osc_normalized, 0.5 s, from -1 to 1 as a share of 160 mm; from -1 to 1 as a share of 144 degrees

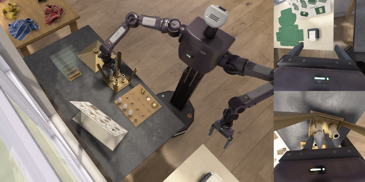R 405 -525 138, -2 19 -98, -99 -13 0, 40. L 450 423 398, 41 22 -88, -27 -90 -35, 110. Base. Camera 1126 221 1725, -40 -26 -88, -64 77 7

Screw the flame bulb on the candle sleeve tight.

[0.015, 0.009, 0.003, 0.003, 0.001, 0.434, 0.27, 0.002, -0.001, 0.000, 0.000, 0.000, 0.000, -1.00, 0.000, 0.000, 0.000]
